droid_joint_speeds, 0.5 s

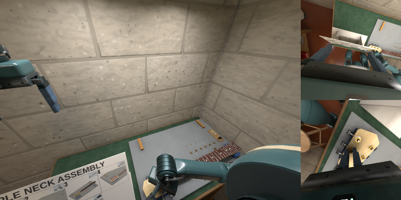R joints 15 40 -57 130 -146 99 114, 251 -143 69, 1 2 -100, 72 69 2, 12. L joints 122 42 -92 99 117 -106 60, 414 184 489, 0 0 -100, 0 -100 0, 110. Torso joints 484. Base. Head -22 32. Camera 112 -34 650, 79 -32 -53, -37 -93 0

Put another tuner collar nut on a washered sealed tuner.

[0.20, 0.09, -0.22, -0.01, 0.10, -0.11, -0.34, 0.75, 0.00, 0.00, 0.00, 0.00, 0.00, 0.00, 0.00, 0.00, 0.000, 0.000, 0.000, 0.000, 0.00, 0.00]
